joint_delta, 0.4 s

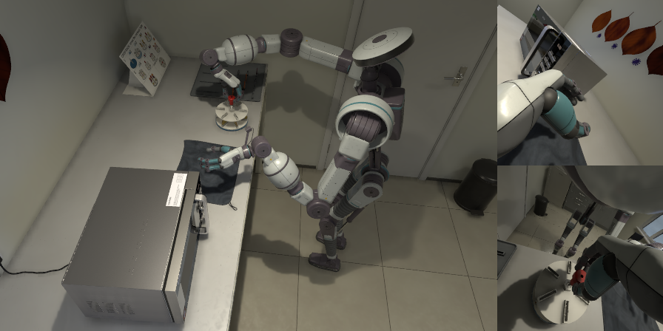R joints 109 10 -96 55 126 -112 -127, 728 10 167, 0 0 -100, -100 6 0, 30, tips 21 32 153, 33 82 155, 9 83 154. L joints 22 12 16 131 -19 -69 101, 648 481 191, 97 0 -26, 0 -100 0, 56, tips 21 -20 153, 34 -96 154, 9 -96 154. Torso joints 538. Base. Camera 40 1543 1439, 24 -64 -73, -93 -37 2

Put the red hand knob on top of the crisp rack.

R500497494499504502497485t501511498i499495499m500494498 L499500500499501501500501t500499500i500500500m500500500 B500500500
